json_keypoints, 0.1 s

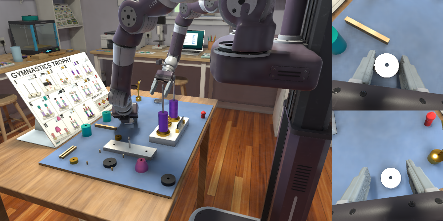R 459 -288 60, 14 69 -71, 98 -19 1, 68. L 494 -27 28, 23 -66 -71, -94 -33 0, 47. Base. Camera 41 790 471, 30 -86 -40, -94 -33 0
{"right": {"points": [443.0, -370.6, 145.2, 415.8, -279.9, 59.2, 502.7, -296.5, 59.9]}, "left": {"points": [466.0, 53.0, 113.3, 462.7, -37.8, 28.1, 525.5, -15.7, 28.1]}, "base": [0.0, 0.0, 0.000]}

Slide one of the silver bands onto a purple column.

{"left": {"points": [466.6, 53.2, 115.7, 468.0, -35.9, 30.6, 521.4, -17.1, 30.6]}, "base": [0.0, 0.1, 0.001]}
